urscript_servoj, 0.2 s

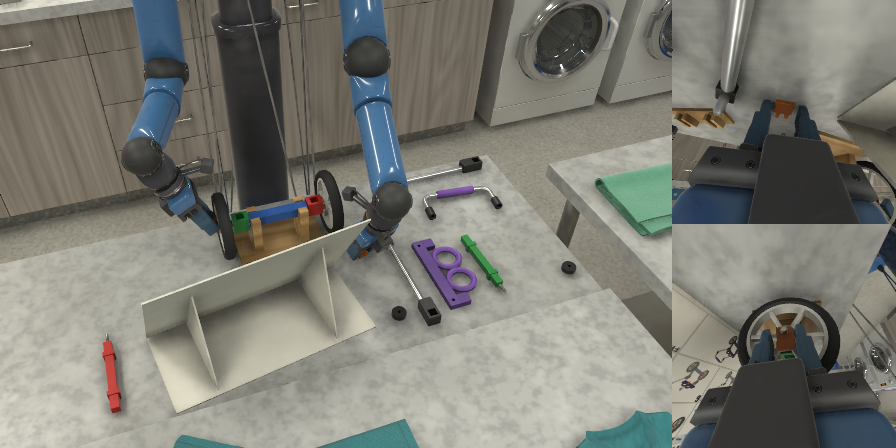R joints 13 -2 99 28 -102 77, 419 -188 104, 1 47 -88, -100 -7 -5, 31. L joints -6 32 36 11 -90 25, 498 129 17, -38 -15 -91, 37 -93 0, 34. Torso joints 777. Base. Camera 1489 -206 1062, -71 20 -68, 27 96 0
servoj([0.2283, -0.0335, 1.7313, 0.4919, -1.7772, 1.3452]) # right
rq_move(170) # right
servoj([-0.1065, 0.5624, 0.6248, 0.1887, -1.5626, 0.4437]) # left
rq_move(162) # left
set_torso([0.777])
set_base([0.000, 0.000, 0.0000])

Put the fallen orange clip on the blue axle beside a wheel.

servoj([-0.1063, 0.5641, 0.6207, 0.1889, -1.5601, 0.4430]) # left
rq_move(178) # left
